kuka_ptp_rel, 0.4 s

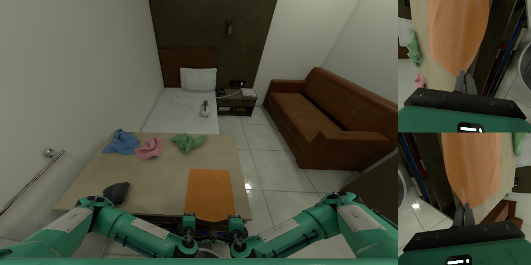R joints 43 38 -117 132 -18 -98 21, 324 -143 819, 71 -3 -71, 71 -3 71, 4. L joints 38 24 -108 125 -15 -102 11, 331 38 819, 70 -2 -71, -71 3 -70, 5. Torso joints 723. Base. Head 0 42. Camera 137 0 1520, 74 0 -67, 0 -100 0

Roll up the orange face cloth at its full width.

R: PTP_REL {A1 -0.28, A2 -0.04, A3 -0.16, A4 -0.22, A5 -0.36, A6 0.07, A7 0.18}
R: GRIP(0.0)
L: PTP_REL {A1 -0.27, A2 -0.07, A3 -0.17, A4 -0.19, A5 -0.28, A6 -0.02, A7 0.12}
L: GRIP(0.3)
